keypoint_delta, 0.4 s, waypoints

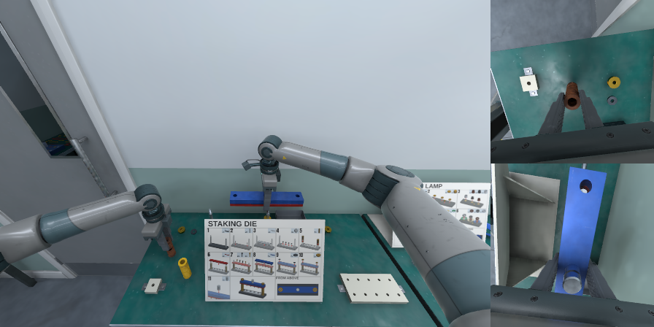R 87 529 507, 0 100 0, 1 0 100, 50. L -319 657 402, 0 100 0, -1 0 100, 30. Base. Camera 1552, 0 55 84, 100 0 0

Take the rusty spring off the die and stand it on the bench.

R500495499500500512500500491 L501507501499500495499500505 B500500500
